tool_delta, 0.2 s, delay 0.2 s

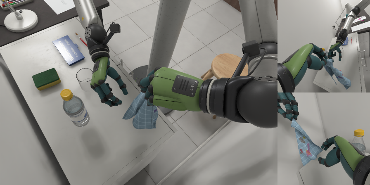R -24 517 270, 65 56 -51, -44 -27 -86, 35, tips 15 22 124, 24 72 125, 6 72 125, -10 40 66, -21 39 60. L 59 367 210, -26 93 27, 90 33 -29, 0, tips 16 -45 121, 23 -54 124, 6 -55 124, -10 -43 56, -22 -42 51. Camera 684, 6 87 48, 100 -6 0

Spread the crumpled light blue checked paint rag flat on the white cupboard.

R495520519508502478501t500499500i500500500m500500500r500500501l501500499 L500500500500500500500t501496498i499502499m500503498r500500500l501501500
